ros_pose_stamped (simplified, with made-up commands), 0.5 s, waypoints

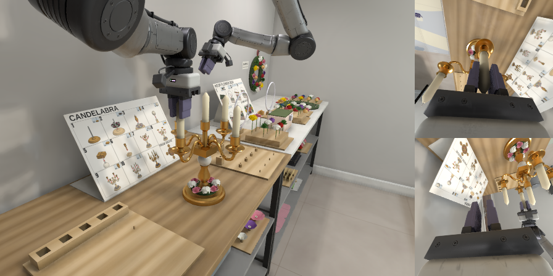R 222 -255 390, 28 49 -82, -86 50 0, 15. L 202 133 308, 0 0 -100, 95 -32 0, 20. Base. Camera 0 749 473, 19 -92 -34, -98 -21 2
right_pose: {position: {x: 0.2222, y: -0.2550, z: 0.3898}, orientation: {x: -0.476, y: 0.827, z: 0.150, w: 0.258}}
right_gripper: {position: 0.0147}
left_pose: {position: {x: 0.2023, y: 0.1325, z: 0.3082}, orientation: {x: 0.813, y: 0.582, z: -0.002, w: 0.001}}
left_gripper: {position: 0.0202}
base: {forward: 0.0000, left: 0.0000, turn_left: 0.000}

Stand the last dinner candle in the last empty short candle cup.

left_pose: {position: {x: 0.2026, y: 0.1316, z: 0.2968}, orientation: {x: 0.813, y: 0.582, z: -0.002, w: 0.002}}
left_gripper: {position: 0.0154}
base: {forward: 0.0000, left: 0.0000, turn_left: -0.001}
